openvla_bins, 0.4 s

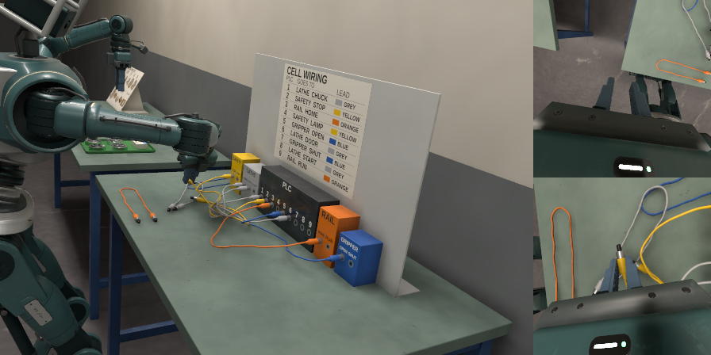R -248 4 1564, -38 68 63, 81 -9 58, 13. L -509 -315 1699, -11 95 29, 47 31 -83, 28. Base. Camera 572, 11 -95 -29

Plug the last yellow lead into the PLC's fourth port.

176 110 87 117 225 158 1 128 128 128 128 128 128 65 128 128 128
